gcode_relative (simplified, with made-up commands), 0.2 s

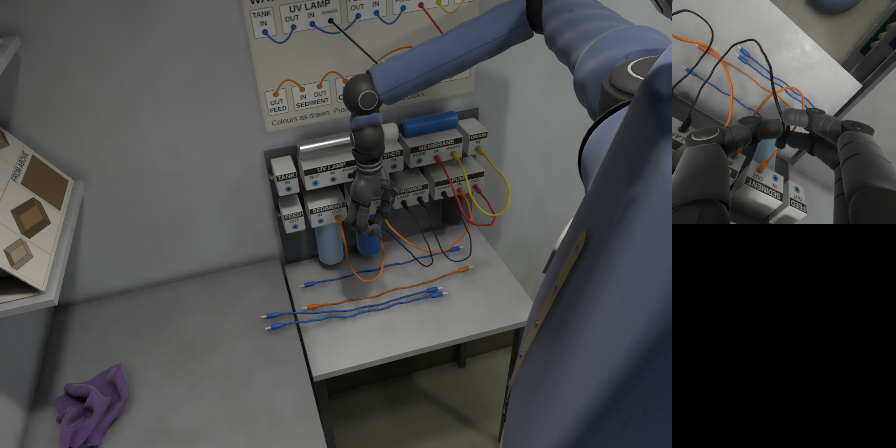R 596 -538 1021, 2 -3 -100, 32 95 -2, 1, tips 0 -13 157, 15 7 160, -15 14 160. Base. Camera 152 473 1883, 38 -70 -61, -91 -41 -9

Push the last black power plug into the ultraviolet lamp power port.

G91 G1 X28.9 Y-32.8 Z21.9 A0.0 B-1.4 C-13.1 S0.0
